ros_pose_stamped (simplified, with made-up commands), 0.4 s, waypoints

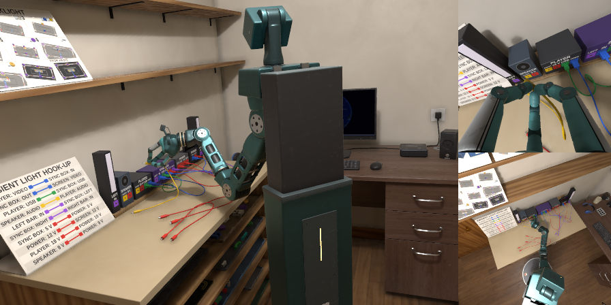R 576 298 1020, 49 62 -61, 11 -73 -67, 3, tips 0 -13 153, 7 4 149, -7 4 149. Base. Camera -993 588 1426, 90 -37 -25, -40 -91 -9
pose: {position: {x: 0.5755, y: 0.2976, z: 1.0199}, orientation: {x: -0.895, y: 0.045, z: -0.257, w: 0.361}}
gripper: {position: 0.0029}
thumb: {thumb_x: 0.0000, thumb_y: -0.0130, thumb_z: 0.1530}
index: {index_x: 0.0070, index_y: 0.0041, index_z: 0.1489}
middle: {middle_x: -0.0071, middle_y: 0.0041, middle_z: 0.1489}
base: {forward: 0.0000, left: 0.0000, turn_left: 0.000}

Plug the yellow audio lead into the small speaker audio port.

pose: {position: {x: 0.6039, y: 0.2526, z: 0.9931}, orientation: {x: -0.852, y: 0.260, z: -0.248, w: 0.381}}
gripper: {position: 0.0000}
thumb: {thumb_x: 0.0000, thumb_y: -0.0005, thumb_z: 0.1492}
index: {index_x: -0.0078, index_y: -0.0039, index_z: 0.1381}
middle: {middle_x: 0.0074, middle_y: -0.0046, middle_z: 0.1382}
